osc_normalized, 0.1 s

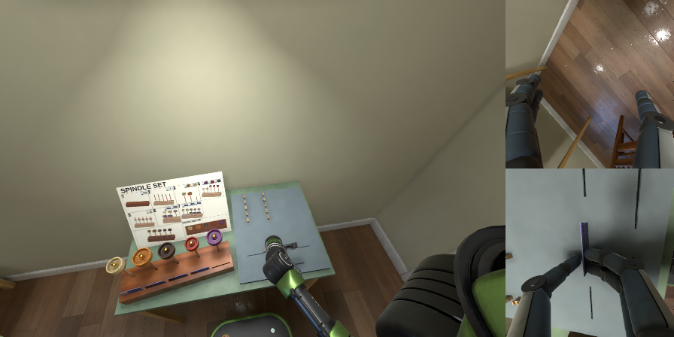R 390 -155 839, 20 -18 -96, -98 -5 -19, 7, tips 0 -22 146, 12 2 143, -12 2 143. L 112 749 827, 30 29 -91, -71 -57 -42, 126, tips 0 75 145, 12 -74 147, -12 -74 147. Base. Head -9 49. Camera 108 -10 1717, 65 -10 -75, -15 -99 0

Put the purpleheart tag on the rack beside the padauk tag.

[0.000, 0.000, 0.000, 0.000, 0.000, 0.000, 0.96, 0.000, 0.021, -0.002, 0.000, 0.000, 0.000, 0.000, 0.000, 0.000, 0.000, 0.000, 0.000, 0.000, 0.000, 0.000, -1.00, 0.000, 0.000, 0.000, 0.000, 0.000, 0.000, 0.000, 0.000, 0.000, 0.000, 0.000, 0.000, 0.000, 0.000]
